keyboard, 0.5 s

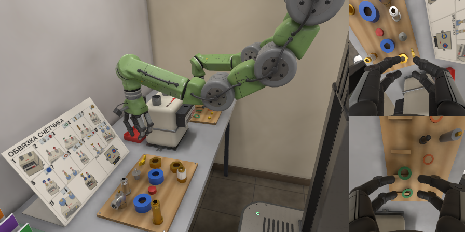R 96 620 1275, -1 100 -4, 95 0 -32, 42, tips 18 -29 131, 18 29 131, -18 29 131, -18 -29 131. L -166 487 811, 0 100 1, -76 0 65, 24, tips 18 20 147, 18 -20 147, -18 -20 147, -18 20 146. Base. Camera 1370, -3 46 89, 100 7 0

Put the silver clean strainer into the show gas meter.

L> a13 f76 s40
